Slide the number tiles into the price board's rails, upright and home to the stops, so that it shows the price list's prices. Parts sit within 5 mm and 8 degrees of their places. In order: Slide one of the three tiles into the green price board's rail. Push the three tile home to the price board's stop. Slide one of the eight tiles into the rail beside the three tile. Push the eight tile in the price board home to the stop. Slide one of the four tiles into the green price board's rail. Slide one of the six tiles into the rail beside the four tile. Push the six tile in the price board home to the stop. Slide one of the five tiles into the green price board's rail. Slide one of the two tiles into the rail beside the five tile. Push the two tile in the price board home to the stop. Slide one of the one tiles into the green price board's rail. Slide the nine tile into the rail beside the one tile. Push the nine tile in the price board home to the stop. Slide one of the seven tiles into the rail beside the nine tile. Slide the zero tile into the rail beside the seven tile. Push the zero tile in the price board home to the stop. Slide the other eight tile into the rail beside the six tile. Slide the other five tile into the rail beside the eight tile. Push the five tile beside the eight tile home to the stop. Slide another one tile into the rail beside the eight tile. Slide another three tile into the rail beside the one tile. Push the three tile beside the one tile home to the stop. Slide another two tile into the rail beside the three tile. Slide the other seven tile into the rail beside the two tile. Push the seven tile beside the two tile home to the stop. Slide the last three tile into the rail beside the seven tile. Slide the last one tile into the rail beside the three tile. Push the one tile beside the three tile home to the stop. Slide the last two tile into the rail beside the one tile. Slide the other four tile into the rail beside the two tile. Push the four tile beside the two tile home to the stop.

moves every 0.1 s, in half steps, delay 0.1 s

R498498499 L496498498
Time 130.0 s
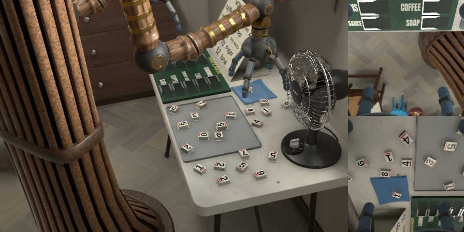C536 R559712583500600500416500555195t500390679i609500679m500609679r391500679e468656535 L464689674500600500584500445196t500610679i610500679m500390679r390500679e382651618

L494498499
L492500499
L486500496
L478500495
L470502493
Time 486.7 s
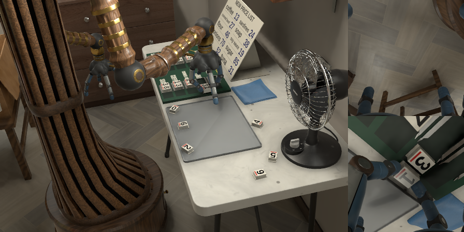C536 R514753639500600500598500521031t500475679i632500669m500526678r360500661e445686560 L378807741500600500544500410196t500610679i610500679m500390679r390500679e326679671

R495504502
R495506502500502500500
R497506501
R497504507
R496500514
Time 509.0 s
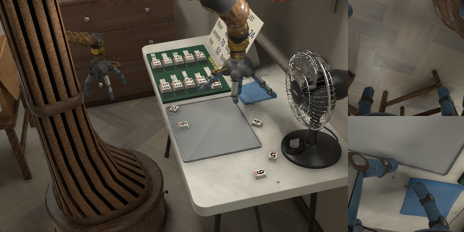C536 R544745605499600500522500598043t500469679i646500657m500531679r354500658e518610528 L378807740500600500544500410196t500610679i610500679m500390679r390500679e326679671

R519500471501466498500e487508481
R518500473501464498500e488508484
R517502471498464499500e490506487
R517502471498466499500e487510485
R517504472500466500500e487510485
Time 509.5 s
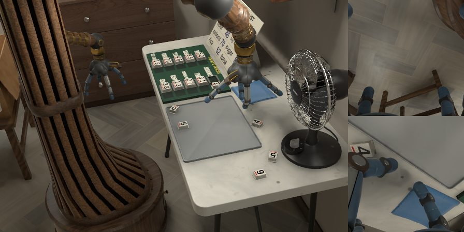C536 R550746597500600500487500599043t500469679i646500657m500531679r354500658e515611523 L378807740500600500544500410196t500610679i610500679m500390679r390500679e326679671

R517504471500466500500
R517504471501466498500e497498492
R518504473501466498500e488510488
R517506471498466499500e485514489
R517508471498466499500
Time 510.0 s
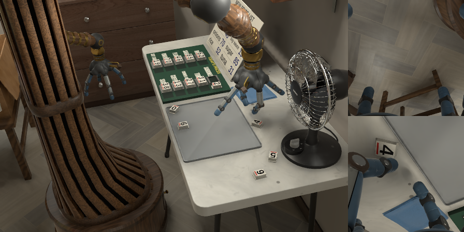C536 R555748589500600500455499589043t500469679i646500657m500531679r354500658e512612519 L378807740500600500544500410196t500610679i610500679m500390679r390500679e326678671

R517510471501466498500
R517510472501470498500e497504497
R513512475498476499500e486522492
R506514481500484500500
R503512484500490500500
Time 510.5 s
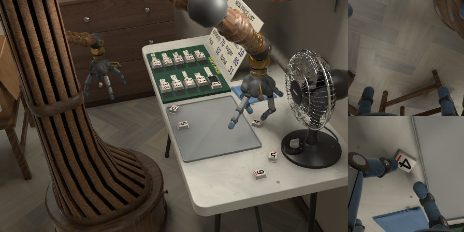C536 R560751582500600500433500574043t500469679i646500657m500531679r354500658e511614518 L378807740500600500544500410196t500610679i610500679m500390679r390500679e326679671

R501508492
hold
hold
hold
hold
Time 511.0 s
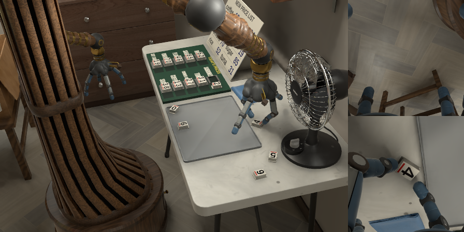C536 R560753580499600500430499571043t500469679i646500657m500531679r354500658e510616518 L378807740500600500544500410196t500610679i610500679m500390679r390500679e326679671

hold
R497502501
R497506501
R498510504
R498512504
R497512503
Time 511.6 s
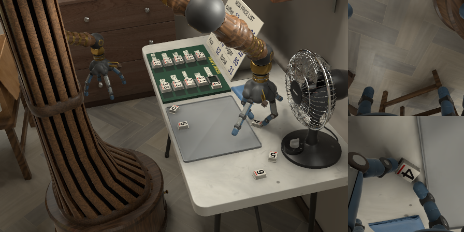C536 R560756580499600500430499571043t500469679i646500657m500531679r354500658e510618519 L378807740500600500544500410196t500610679i610500679m500390679r390500679e326679671

R497510501
R499508502
R499508502
hold
hold
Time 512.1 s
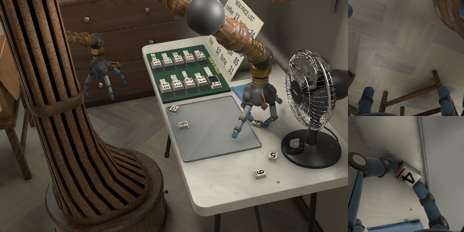C536 R560759580499600500430499571043t500469679i646500657m500531679r354500658e510620520 L378807740500600500544500410196t500610679i610500679m500390679r390500679e326679671

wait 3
Rt500504500m500495500
R497498501
Rt500504500m500495500
Rt500503499i499500501m500494498
Rt500511494i495500504m500483491r503500503
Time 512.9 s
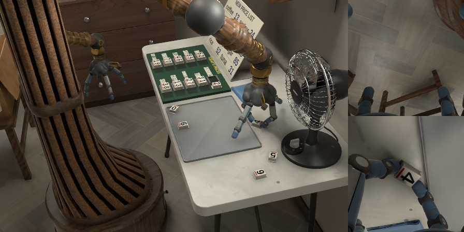C536 R560759580500600500430500571035t500473679i646500657m500527679r354500658e510620520 L378807740500600500544500410196t500610679i610500679m500390679r390500679e326679671

Rt500518490i493500506m500473484r507500506
R497494501i492500506r509500508
R500486500t500519490i492500506m500472484r508500507
R500478500t500520489i492500506m501470481r508500506
R500474500i492500505r508500505
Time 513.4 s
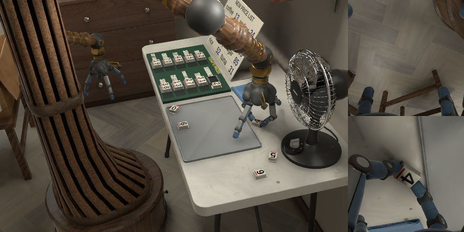C536 R561757580500600500430500571030t500475677i636500665m499525678r364500666e510619519 L378807740500600500544500410196t500610679i610500679m500390679r390500679e326679671

R494474504500502500500i492500505r506500504
R484474512500506500500t500519490i492500505m502470482r507500504
R476476520500514500500i492500505r508500505
R473478525500524500500i491500505
R472482529500530500500t500518490i492500504m502471483r505500503
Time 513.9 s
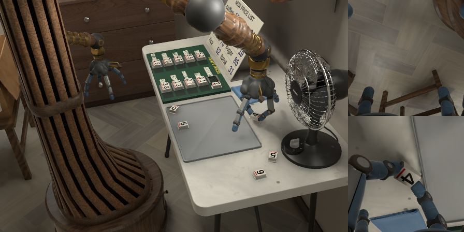C536 R557751583500600500436500577030t500475677i624500673m499525678r375500673e509616517 L378807740500600500544500410196t500610679i610500679m500390679r390500679e326679671

R473486532500532500500t500517490i494500503m502472483
R474488530500534500500t500517491i495500502m502473484
R474490528500536500500
R475490526500536500500
R476490529500534500500
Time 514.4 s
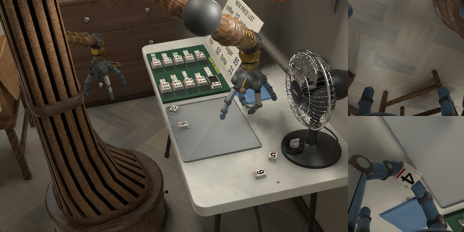C536 R551747591500600500464500593030t500475677i615500677m500525678r378500675e506620516 L378807740500600500544500410196t500610679i610500679m500390679r390500679e326679671

R479492528500534500500t500516491m502474485r501500500e499516508
R478494530500534500500
R479494528500534500500t500515492r501500500
R479494528500534500500r503500501
R480496526500534500500
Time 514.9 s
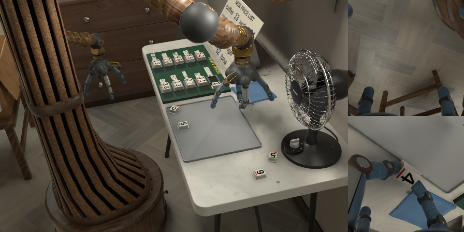C536 R545746599500600500497500600030t500475677i615500677m500525678r380500675e504626517 L378807740500600500544500410196t500610679i610500679m500390679r390500679e326679671

R480496526500534500500r504500501
R482496527500536500500
R483496528500536500500
R483498529500534500500e494524515
R483496529500534500500
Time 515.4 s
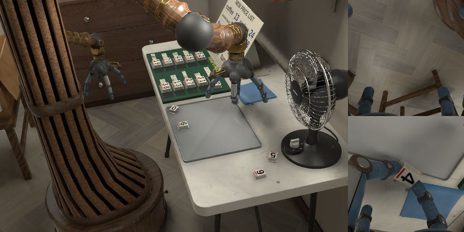C536 R541745606500600500531500595030t500475677i615500677m500525678r384500677e501633520 L378807740500600500544500410196t500610679i610500679m500390679r390500679e326679671

R480498530500534500500
R481498529500534500500
R481498529500534500500
R483498528501536498500
R481500529500536500500
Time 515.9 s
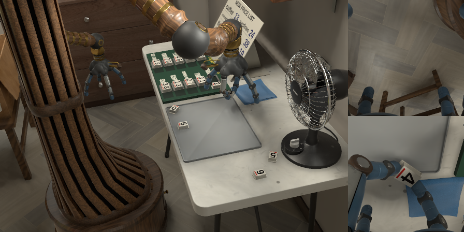C536 R536745614500600500561500579030t500475677i615500677m500525678r384500677e497642524 L378807740500600500544500410196t500610679i610500679m500390679r390500679e326679671

R483500528500534500500e491528520
R484502530500534500500
R483502529498534499500
R482502531499534497500
R484504532501536498500
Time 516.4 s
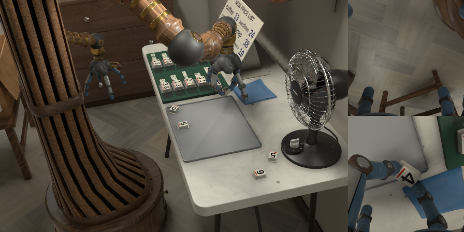C536 R533746621500600500582500557030t500475677i615500677m500525678r384500677e494649528 L378807740500600500544500410196t500610679i610500679m500390679r390500679e326679671

R483504534500536500500
R485504535500534500500
R486508537500534500500e487528534
R489512539501532498500
R490514542501526498500
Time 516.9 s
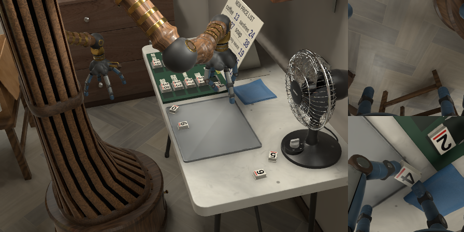C536 R529748632500600500598500522030t500475677i615500677m500525678r384500677e489659538 L378807740500600500544500410196t500610679i610500679m500390679r390500679e326679671

R494514539500520500500
R496514529500514500500
R498514514m501475486
R498510505
R497502501501500498500
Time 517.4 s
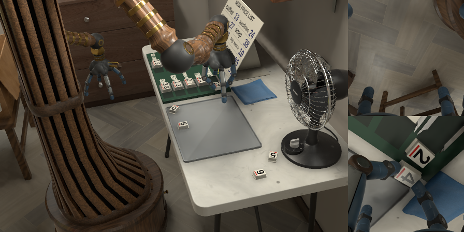C536 R528752639500600500600500508030t500475677i615500677m500525678r384500677e488663545 L378807741500600500544500410196t500610679i610500679m500390679r390500679e326679671

hold
hold
hold
Ri511500493r488500493
Ri512500493r486500492
Ri513500492r486500492
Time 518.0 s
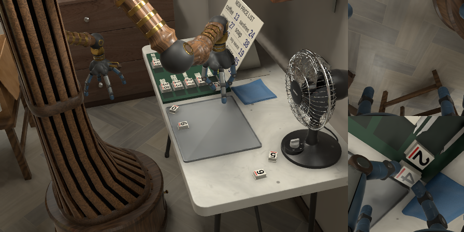C536 R528752640500600500600500508030t500475677i620500674m500525678r379500674e487664545 L378807741500600500544500410196t500610679i610500679m500390679r390500679e326679671

Ri514500491r487500491
Ri513500491r488500491
Ri511500492
hold
hold
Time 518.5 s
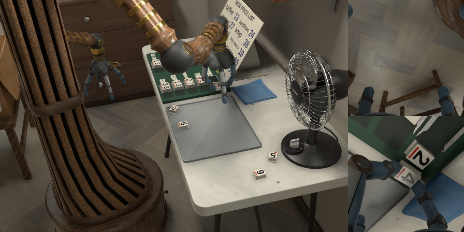C536 R528752640500600500600500508030t500475677i638500662m500525678r361500662e487664545 L378807741500600500544500410196t500610679i610500679m500390679r390500679e326679671

hold
R497502501
R497506503
R497508503
R497508501
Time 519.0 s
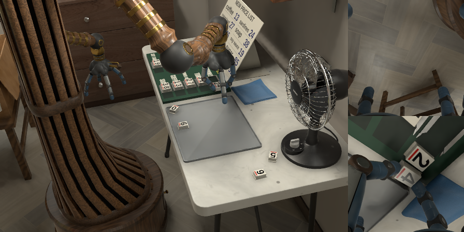C536 R527753640500600500600500508030t500475677i640500661m500525678r360500661e487664546 L378807741500600500544500410196t500610679i610500679m500390679r390500679e326679671

R497506503
R497504507
R496502514
R495500517
R494498519
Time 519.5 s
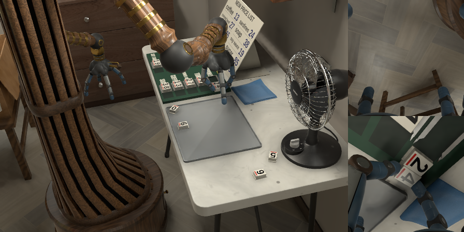C536 R527755642500600500600500508030t500475677i640500661m500525678r360500661e487665548 L378807740500600500544500410196t500610679i610500679m500390679r390500679e326679671

R494498519
R496498520e510498517
R496498520
R495498517
R492498514
